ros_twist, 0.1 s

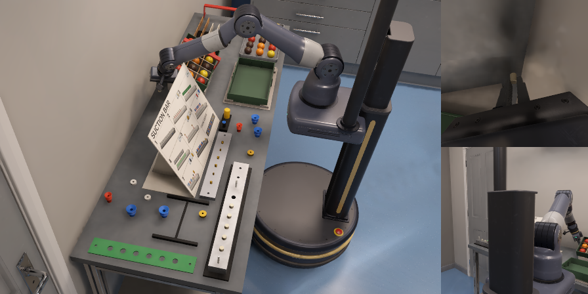R 734 48 46, 30 -33 -89, 92 35 18, 13. Base. Camera 232 1511 1213, 11 -70 -71, -98 -19 5

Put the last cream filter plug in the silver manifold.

twist: {linear: {x: -0.004, y: 0.002, z: 0.020}, angular: {x: 0.00, y: 0.00, z: 0.00}}
gripper: {position: 0.007}
cmd_vel: {linear: {x: 0.000, y: 0.000}, angular: {z: 0.00}}
